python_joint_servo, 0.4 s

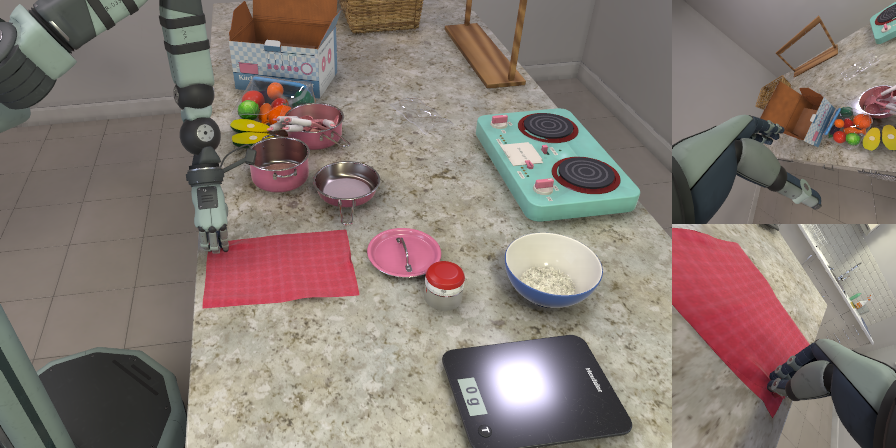R joints 119 16 -20 129 23 -2 111, 221 -441 13, 1 2 -100, -69 -72 -3, 0, tips 12 32 105, 18 42 105, 3 41 105, -10 39 102. L joints 157 -12 62 70 67 -39 -8, 473 -75 445, 0 0 -100, -100 0 0, 81, tips 13 10 103, 18 -89 104, 3 -89 105, -11 -90 102. Torso joints 837. Camera -316 -1137 741, 61 49 -63, 61 -79 -3
right.servo_j([2.077, 0.276, -0.351, 2.254, 0.402, -0.032, 1.938])
right.gripper.move(0.000)
right.move_thumb(0.012, 0.032, 0.105)
right.move_index(0.018, 0.042, 0.105)
right.move_middle(0.003, 0.041, 0.105)
right.move_ring(-0.010, 0.039, 0.102)
left.servo_j([2.746, -0.213, 1.082, 1.216, 1.176, -0.688, -0.133])
left.gripper.move(0.081)
left.move_thumb(0.013, 0.010, 0.103)
left.move_index(0.018, -0.089, 0.104)
left.move_middle(0.003, -0.089, 0.105)
left.move_ring(-0.011, -0.090, 0.102)
torso.move(0.837)

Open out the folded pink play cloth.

right.servo_j([2.098, 0.275, -0.362, 2.270, 0.401, -0.034, 1.929])
right.move_thumb(0.014, 0.048, 0.100)
right.move_index(0.017, 0.033, 0.103)
right.move_middle(0.004, 0.036, 0.104)
